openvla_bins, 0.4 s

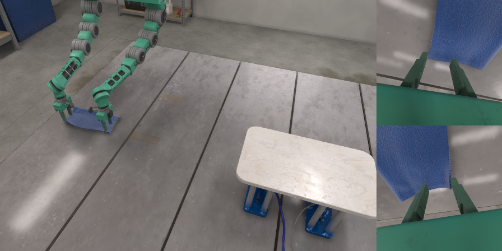R -762 -52 1784, -2 73 68, -27 65 -71, 52. L -489 7 1726, -1 74 68, 28 -65 71, 52. Base. Camera 1224, 2 -73 -68

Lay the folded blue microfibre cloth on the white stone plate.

128 115 116 128 128 128 136 130 114 126 135 75 84 138 128 128 128
